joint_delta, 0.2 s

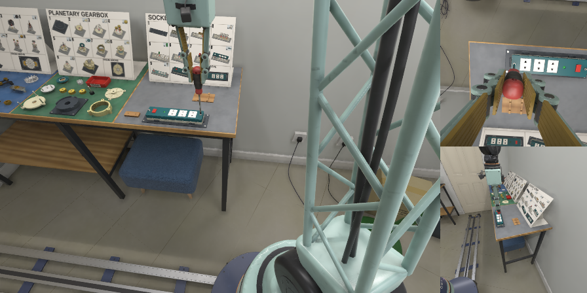R joints -5 18 108 0 54 35, 675 59 216, -1 0 -100, 50 87 0, 31. Torso joints 18. Base. Camera 53 185 591, 61 -20 -77, -32 -95 0

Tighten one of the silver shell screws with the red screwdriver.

R498499504498492718491 B500500500
